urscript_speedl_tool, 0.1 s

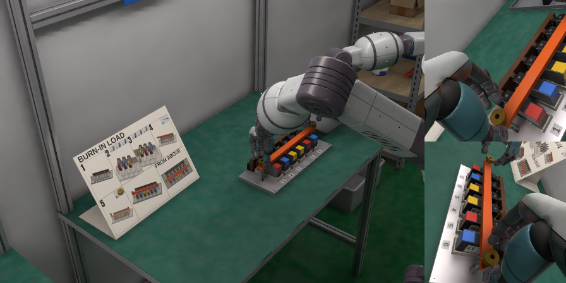R 365 1058 1797, -2 100 1, -87 -1 -50, 38, tips 21 29 153, 33 87 155, 9 87 154. L 143 1058 1537, 2 100 1, 31 0 -95, 38, tips 21 -29 153, 33 -87 154, 9 -87 154. Base. Camera 1176, -2 54 84, 100 3 0

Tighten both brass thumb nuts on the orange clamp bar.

speedl(in_tool([0.003, 0.000, -0.006, -0.03, 0.02, -0.46]), a=5) # right
rq_move(173) # right
set_thumb([0.000, 0.000, 0.000]) # right
set_index([0.000, 0.000, 0.000]) # right
set_middle([0.000, 0.000, 0.000]) # right
speedl(in_tool([0.006, 0.005, -0.001, -0.05, -0.02, -0.46]), a=5) # left
rq_move(173) # left
set_thumb([0.000, 0.000, 0.000]) # left
set_index([0.000, 0.000, 0.000]) # left
set_middle([0.000, 0.000, 0.000]) # left
set_base([0.000, 0.000, 0.00])
